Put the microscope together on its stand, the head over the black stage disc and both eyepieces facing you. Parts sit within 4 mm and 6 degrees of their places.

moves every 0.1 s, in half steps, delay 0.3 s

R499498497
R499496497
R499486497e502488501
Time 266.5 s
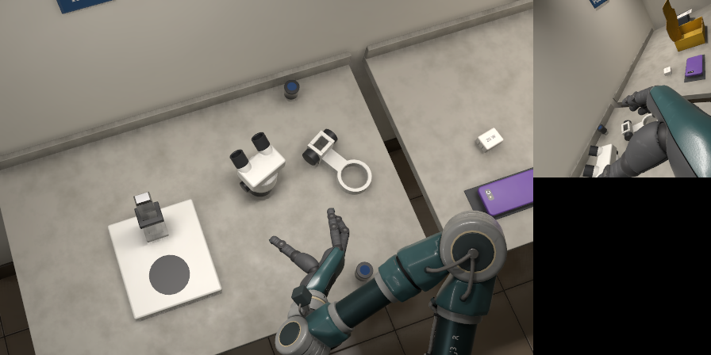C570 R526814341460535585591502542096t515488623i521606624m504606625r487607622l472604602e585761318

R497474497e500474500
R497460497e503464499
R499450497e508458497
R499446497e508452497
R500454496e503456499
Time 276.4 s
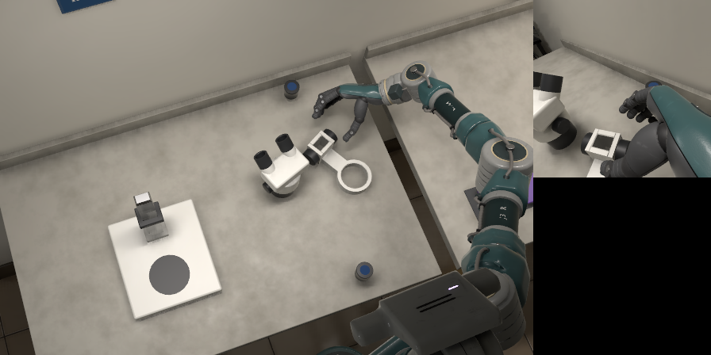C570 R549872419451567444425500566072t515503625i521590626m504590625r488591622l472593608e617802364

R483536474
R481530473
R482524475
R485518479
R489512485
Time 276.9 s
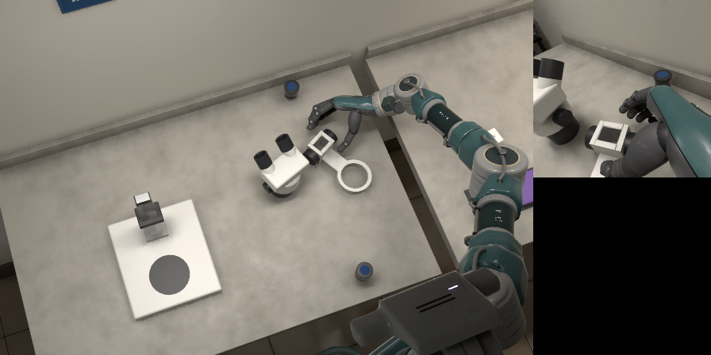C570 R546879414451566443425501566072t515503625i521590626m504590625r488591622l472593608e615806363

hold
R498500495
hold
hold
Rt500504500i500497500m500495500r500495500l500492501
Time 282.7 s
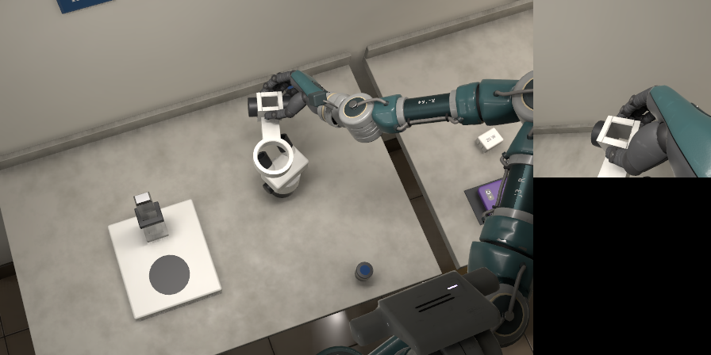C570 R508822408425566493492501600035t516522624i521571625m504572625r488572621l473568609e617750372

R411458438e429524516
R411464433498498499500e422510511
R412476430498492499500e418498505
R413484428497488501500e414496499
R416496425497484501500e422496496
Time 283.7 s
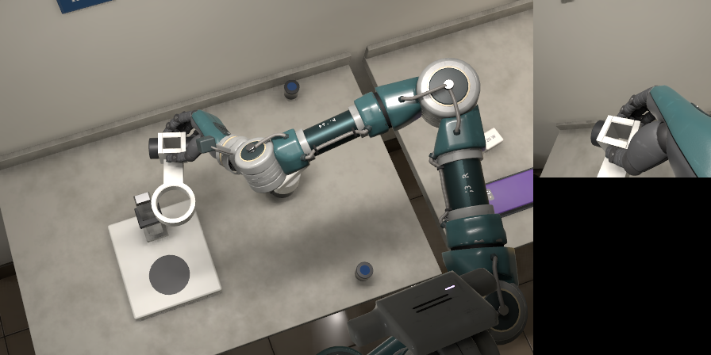C570 R463807376427568490490504599035t516522624i521571625m504572625r488571621l473568609e577752377

R475530466500484500500e476518495
R490526483500492500500e484520498
Re496514500
R501502498
hold
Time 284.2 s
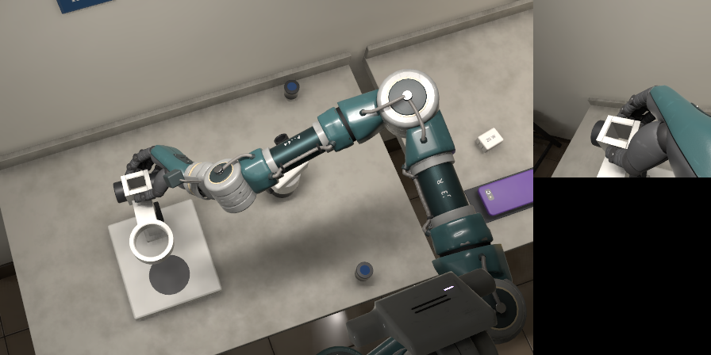C570 R448814361431568474468505595035t516522624i521571625m504572625r488571621l473568609e564756374

Rt505540484
R502498496
R503506499500496500500
R504516500500494500500e506510502
R504520502500496500500e506510502
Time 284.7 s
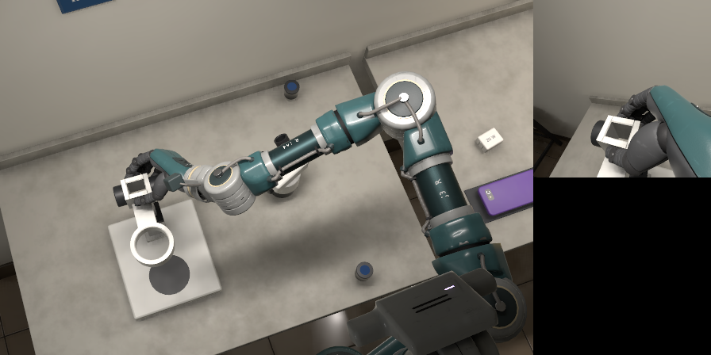C570 R448817360432568473467505594035t516522624i521571625m504572625r488571621l473568609e564758375

R503518499499496502500e502512501
R502516496
R502514496500500500500
hold
hold
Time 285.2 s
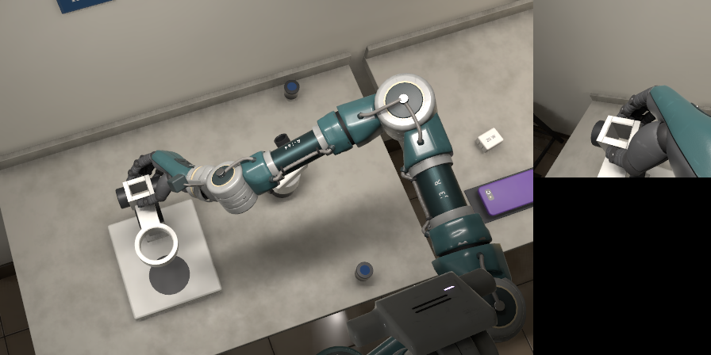C570 R449821361432567471464504593035t516522624i521571625m504572625r488572621l473568609e565761375

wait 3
R501498498
R500498500
hold
hold
R501512498
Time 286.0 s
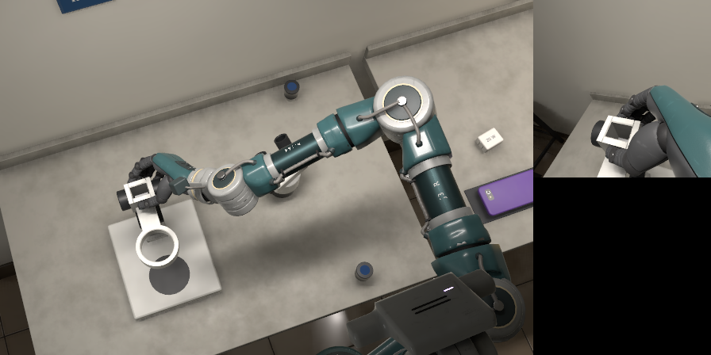C570 R449823361432567471464504593035t516522624i521571625m504572625r488571621l473568609e565763375

R501528498
R500550500
R500560500e489546495
R500568500t504540484r500494499e491554494
R500564500e499566493
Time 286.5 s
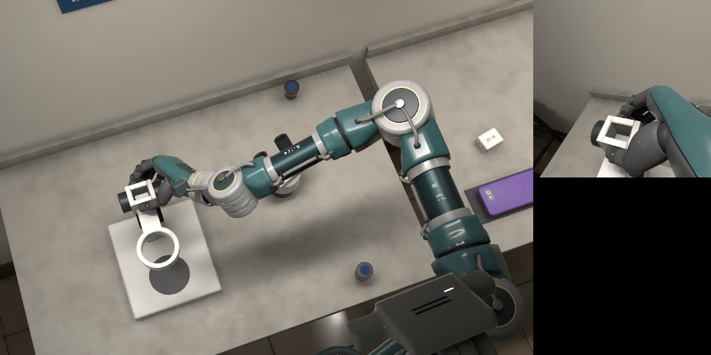C570 R449827361432567471464504593035t516522624i521571625m504571625r488571621l473568609e564766375

R500552500e503562493
R500536500e500540494
R500526500e498524495
R500520500t503531490i499484496m500493498r500495499l500499500e497512497
R500512500t501511498i500495499m500498499r500498500e499510497
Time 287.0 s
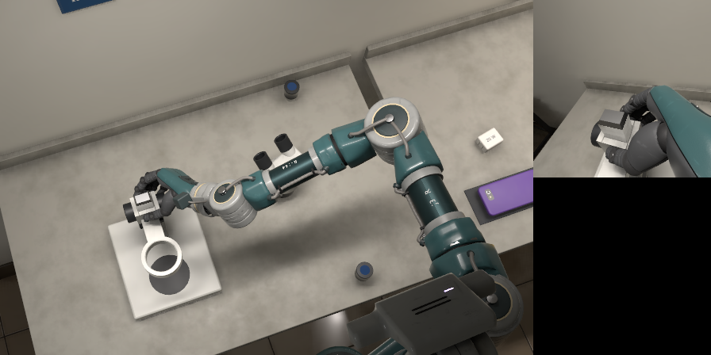C570 R449844361432567471464504593035t516521624i521571625m504571625r487571622l473568609e564780374

Rt500499500i500501500m500501500r500501500l500501500e498502499
R500506500501500498500t500499500i500501500m500502500r500502500l500502500
Rt499499500i500502500m500502500r500503500l500503500
Rt499499499i500503500m500503500r500503500l500504500
Rt499496499i500506500m500506500r500506500l500508500
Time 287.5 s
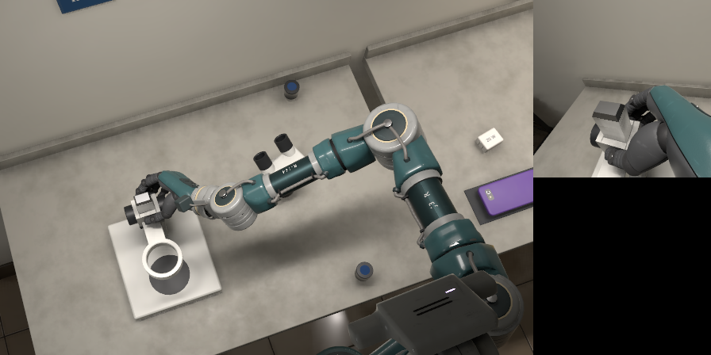C570 R449847361432567471464504593038t516519625i521571625m504572625r487571622l473568609e564784373

Rt499491499i500511500m500511500r500510500l501511500
R500498496t499488500i500512500m500512501r500511500l500515501
Rt500493500i500507500m500507500
Rt500498500i500503500m500502500
hold
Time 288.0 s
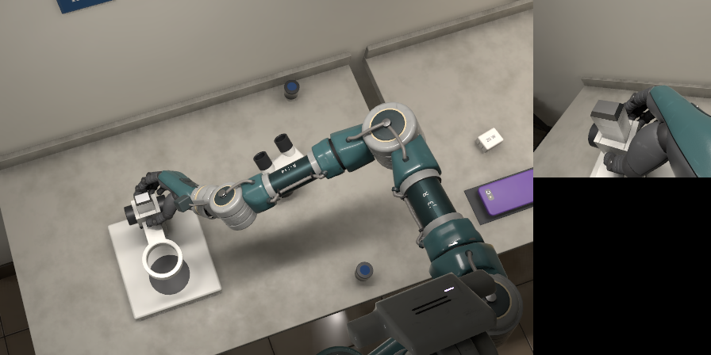C570 R449848361432567471464504593054t515512624i521580625m504581625r487580622l473578609e564784373

hold
Rt500501500
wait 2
R508490501
R519480506
R530466510
R537456511
R538438513e539448516
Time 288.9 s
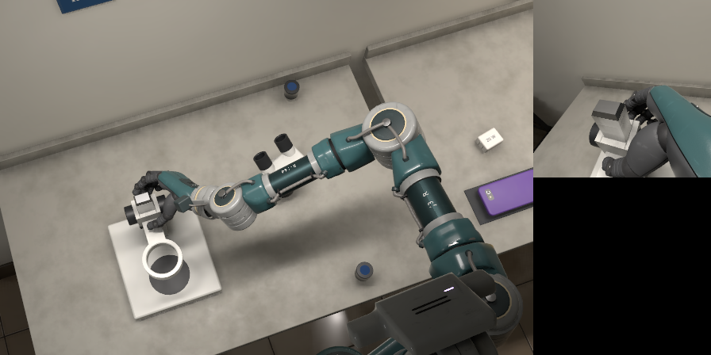C570 R449847361432567471463504593062t515508624i521585625m504585625r487586622l473587610e564783373

R534428512
R521422506
R509424499e515444506
R499438497
R497460497
